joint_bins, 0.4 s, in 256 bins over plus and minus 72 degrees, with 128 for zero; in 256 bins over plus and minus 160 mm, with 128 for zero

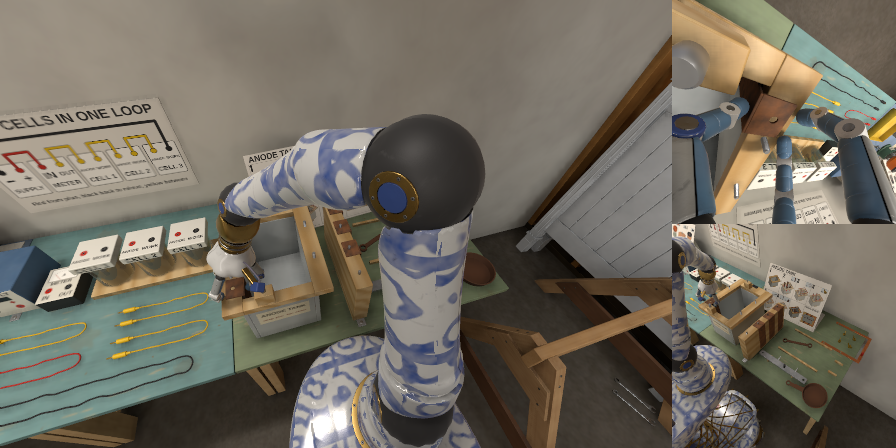R joints 8 14 42 119 13 39 -65, 384 275 220, 1 37 -93, 4 93 37, 47, tips 0 -49 147, 20 12 147, -19 11 147. Torso joints 530. Base. Camera 16 128 773, 64 -19 -74, -29 -96 0

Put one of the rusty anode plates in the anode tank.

128 128 128 128 128 128 128 64 128 128 128 123 125 128 133 125 128 128 128 128 128
